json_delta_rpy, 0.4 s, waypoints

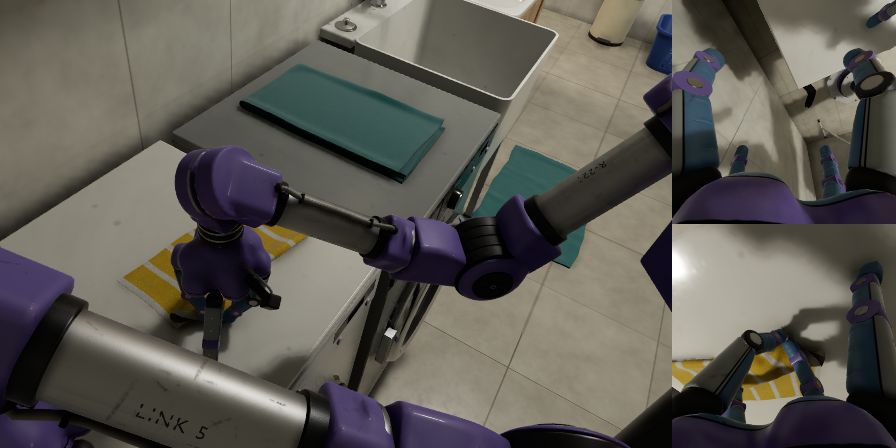R 634 -259 19, 1 0 -100, 99 -10 1, 0, tips 0 -8 179, 124 0 174, 0 10 179, -130 0 171. L 760 64 211, 0 4 -100, -30 -95 -4, 195, tips 0 110 179, 110 0 179, 0 -110 179, -110 0 179. Camera 582 238 725, -14 -70 -70, -99 8 12

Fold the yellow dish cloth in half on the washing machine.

{"right": {"position": {"x": 3.4, "y": -4.5, "z": 7.5}, "rotation": {"roll": -0.1, "pitch": -0.3, "yaw": -3.5}, "thumb": {"thumb_x": 0.0, "thumb_y": 16.9, "thumb_z": -10.3}, "index": {"index_x": 5.5, "index_y": 0.0, "index_z": -4.2}, "middle": {"middle_x": -0.1, "middle_y": -24.5, "middle_z": -15.1}, "ring": {"ring_x": 9.4, "ring_y": 0.0, "ring_z": 4.7}}, "left": {"position": {"x": 0.2, "y": 0.0, "z": -0.1}}}
